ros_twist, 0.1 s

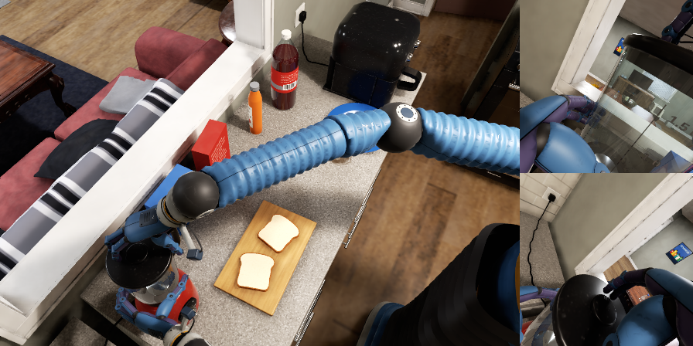R 849 444 374, 13 9 -99, 79 59 16, 116, tips 15 -24 140, 24 107 143, 6 107 142, -9 31 71. L 859 467 228, 61 -74 -29, -77 -64 1, 116, tips 15 33 135, 23 -118 139, 6 -118 138, -10 -119 133. Camera 447 625 1187, 30 -49 -82, -86 -50 -2

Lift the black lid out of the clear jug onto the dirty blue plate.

right_twist: {linear: {x: -0.001, y: 0.003, z: -0.001}, angular: {x: 0.00, y: 0.00, z: 0.00}}
right_gripper: {position: 0.116}
right_thumb: {thumb_x: 0.000, thumb_y: 0.000, thumb_z: 0.000}
right_index: {index_x: 0.000, index_y: 0.000, index_z: 0.000}
right_middle: {middle_x: 0.000, middle_y: 0.000, middle_z: 0.000}
right_ring: {ring_x: 0.000, ring_y: 0.000, ring_z: 0.000}
left_twist: {linear: {x: -0.009, y: -0.004, z: 0.020}, angular: {x: 0.00, y: 0.00, z: 0.00}}
left_gripper: {position: 0.116}
left_thumb: {thumb_x: 0.000, thumb_y: 0.000, thumb_z: 0.000}
left_index: {index_x: 0.000, index_y: 0.000, index_z: 0.000}
left_middle: {middle_x: 0.000, middle_y: 0.000, middle_z: 0.000}
left_ring: {ring_x: 0.000, ring_y: 0.000, ring_z: 0.000}
